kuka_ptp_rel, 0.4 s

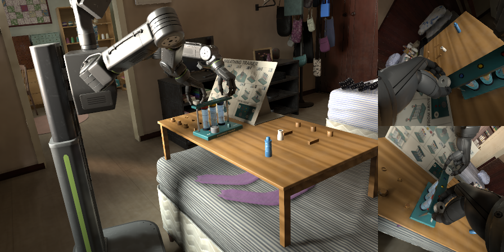R joints 124 37 -127 133 60 -59 96, 442 -96 377, -3 -1 -100, 99 16 -3, 28, tips 13 21 104, 18 62 105, 3 61 106, -11 55 102, -23 57 92. L joints 97 15 -102 70 103 -47 -7, 606 -41 377, 0 3 -100, -50 86 3, 28, tips 15 -19 105, 20 -60 106, 5 -60 106, -8 -34 49, -18 -33 44. Torso joints 675. Base. Camera 107 -1346 698, 22 92 -31, 96 -26 -10

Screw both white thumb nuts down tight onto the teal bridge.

R: PTP_REL {A1 -7.78, A2 7.57, A3 6.49, A4 -10.67, A5 37.96, A6 12.66, A7 -76.70}
R: GRIP(32.5)
R: SET_thumb({thumb_x 0.1, thumb_y -2.2, thumb_z 0.0})
R: SET_ring({ring_x 0.0, ring_y 6.6, ring_z 0.0})
R: SET_little({little_x 0.0, little_y 6.5, little_z 0.0})
L: PTP_REL {A1 6.76, A2 -8.49, A3 -8.27, A4 3.54, A5 -18.12, A6 -13.89, A7 59.24}
L: GRIP(33.1)
L: SET_thumb({thumb_x -2.1, thumb_y 0.0, thumb_z 0.0})
L: SET_middle({middle_x 0.1, middle_y -1.2, middle_z 0.0})
L: SET_ring({ring_x 0.0, ring_y 0.0, ring_z 1.9})
L: SET_little({little_x -0.3, little_y 0.0, little_z 3.3})
